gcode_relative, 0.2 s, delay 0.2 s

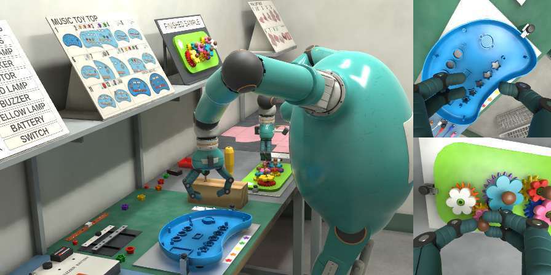R 334 -252 53, 0 0 -100, -25 97 0, 7, tips 0 -15 130, 12 9 131, -12 10 130. L 277 361 123, 0 0 -100, -78 -63 0, 44, tips 0 31 129, 12 -30 130, -12 -30 131. Base. Camera -385 1658 677, 44 -86 -25, -89 -45 -3

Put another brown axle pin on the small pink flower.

T1 G91 G1 X0.2 Y-0.3 Z4.1 A0.0 B0.0 C0.0 S23.2
T1 M100 (thumb) 0.0 -1.6 -0.1
T1 M100 (index) 0.0 6.1 0.0
T1 M100 (middle) 0.0 4.6 1.0
T2 G91 G1 X0.0 Y0.0 Z0.0 A0.0 B0.0 C0.0 S43.6
